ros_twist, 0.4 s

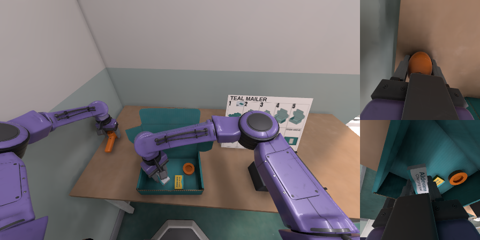R 336 89 67, -13 -14 -98, 72 -70 0, 38. L 586 416 23, 0 0 -100, 4 -100 0, 54. Base. Head 1 45. Camera 132 2 613, 71 1 -70, 1 -100 0

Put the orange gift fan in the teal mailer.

right_twist: {linear: {x: 0.000, y: 0.000, z: -0.073}, angular: {x: 0.01, y: -0.01, z: 0.00}}
right_gripper: {position: 0.029}
left_twist: {linear: {x: 0.000, y: 0.000, z: 0.000}, angular: {x: 0.00, y: 0.00, z: 0.00}}
left_gripper: {position: 0.044}
cmd_vel: {linear: {x: 0.000, y: 0.000}, angular: {z: 0.000}}
head: {pan: 0.00, tilt: 0.00}
